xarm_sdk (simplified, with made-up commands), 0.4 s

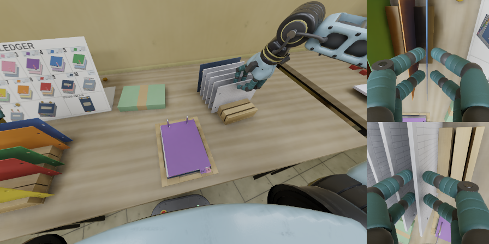R 477 -314 146, 31 5 -95, -94 -15 -32, 12, tips 19 -27 131, 19 1 127, -19 1 127, -19 -27 131. L 426 486 180, 0 0 -100, 100 4 0, 6, tips 19 12 131, 19 -11 131, -19 -11 131, -19 11 131. Base. Camera 125 -13 446, 58 -11 -80, -18 -98 0
right.set_servo_cartesian([477.3, -314.2, 146.3, -161.5, 0.0, -81.1])
right.set_gripper_position(93)
right.move_thumb(18.8, -27.5, 131.4)
right.move_index(18.6, 1.0, 126.9)
right.move_middle(-18.6, 0.8, 126.7)
right.move_ring(-18.6, -26.6, 131.4)
left.set_servo_cartesian([425.8, 485.5, 179.9, -180.0, 0.1, 92.2])
left.set_gripper_position(49)
left.move_thumb(18.6, 11.5, 131.2)
left.move_index(18.6, -11.1, 131.0)
left.move_middle(-18.6, -11.3, 130.8)
left.move_ring(-18.6, 11.1, 130.8)
base.move(0.0, 0.0, 0.0)

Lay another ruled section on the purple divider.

right.set_servo_cartesian([477.5, -313.9, 138.2, -161.4, 0.0, -81.1])
right.set_gripper_position(94)
right.move_thumb(18.8, -28.1, 130.8)
right.move_index(18.6, 1.2, 126.1)
right.move_middle(-18.6, 0.7, 126.7)
right.move_ring(-18.6, -26.6, 131.7)
left.set_servo_cartesian([425.9, 485.7, 179.8, -180.0, 0.1, 92.2])
left.move_thumb(18.6, 11.5, 130.7)
left.move_index(18.6, -11.4, 131.1)
left.move_middle(-18.6, -11.6, 131.0)
left.move_ring(-18.6, 11.5, 130.9)
base.move(-0.1, 0.0, 0.0)
